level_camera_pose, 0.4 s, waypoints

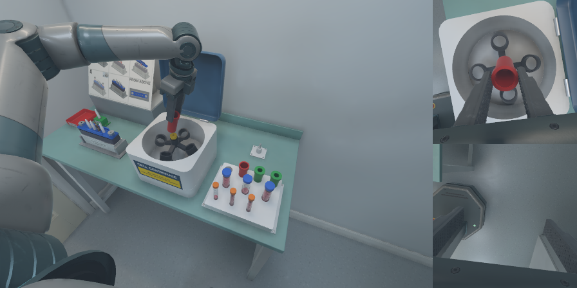R 536 211 104, 0 100 0, 94 0 -35, 128. L -151 404 547, -29 95 13, 41 0 91, 40. Base. Head 21 45. Camera 691, 0 71 70, 100 0 0
R634553276500600500594500465128 L462601387471595513541500591040 B500500500 E500500

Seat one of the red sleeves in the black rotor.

L449622391461591516537499593035
